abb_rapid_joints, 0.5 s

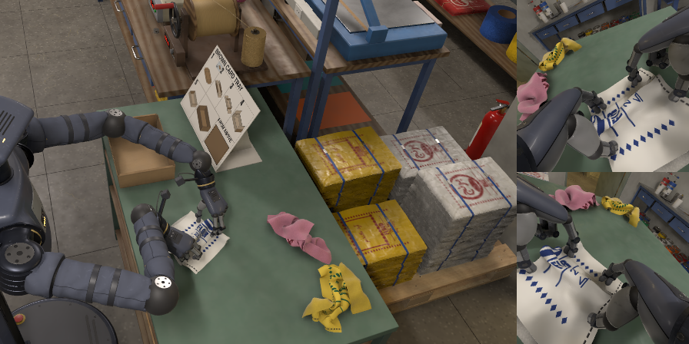R joints 80 28 -101 114 39 -96 135, 510 -84 864, 15 17 -97, 76 -65 0, 60, tips 15 9 125, 23 84 125, 7 85 125, -10 40 66, -22 39 59. L joints 77 18 -88 62 108 -53 -27, 606 -10 864, -21 -10 -97, -43 90 0, 60, tips 15 -9 124, 23 -84 125, 6 -84 125, -10 -41 65, -21 -39 60. Torso joints 668. Base. Camera 226 -1037 2270, 33 62 -72, 93 -36 11
T_ROB_R: MoveAbsJ [80.0,27.9,-101.2,114.2,39.4,-95.6,135.1], vmax, fine, tool0;
T_ROB_R: g_MoveTo 60.2;
T_ROB_R: Set_thumb [15.0,9.1,124.7];
T_ROB_R: Set_index [23.4,84.0,125.3];
T_ROB_R: Set_middle [6.6,84.6,125.0];
T_ROB_R: Set_ring [-10.2,40.5,65.8];
T_ROB_R: Set_little [-21.5,39.4,59.1];
T_ROB_L: MoveAbsJ [76.6,18.3,-87.7,61.9,108.2,-53.3,-27.3], vmax, fine, tool0;
T_ROB_L: g_MoveTo 60.1;
T_ROB_L: Set_thumb [15.2,-9.3,124.2];
T_ROB_L: Set_index [23.5,-84.4,125.4];
T_ROB_L: Set_middle [6.3,-84.3,125.4];
T_ROB_L: Set_ring [-9.8,-41.2,64.9];
T_ROB_L: Set_little [-21.5,-39.3,59.9];
Set_torso [668.3];
Set_base [0.0,0.0,0.0];

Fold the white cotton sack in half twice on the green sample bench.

T_ROB_R: MoveAbsJ [82.8,30.0,-98.9,116.7,42.2,-95.8,131.0], vmax, fine, tool0;
T_ROB_R: Set_thumb [15.1,9.3,124.7];
T_ROB_R: Set_index [23.4,84.1,125.2];
T_ROB_R: Set_middle [6.7,84.8,125.1];
T_ROB_R: Set_ring [-10.3,40.5,65.9];
T_ROB_R: Set_little [-21.3,39.4,59.2];
T_ROB_L: MoveAbsJ [79.8,21.3,-88.1,67.9,105.9,-52.9,-19.7], vmax, fine, tool0;
T_ROB_L: g_MoveTo 60.0;
T_ROB_L: Set_thumb [15.3,-9.4,124.3];
T_ROB_L: Set_index [23.3,-84.5,125.3];
T_ROB_L: Set_middle [6.3,-84.3,125.5];
T_ROB_L: Set_ring [-9.8,-40.2,66.1];
T_ROB_L: Set_little [-21.2,-39.4,60.0];
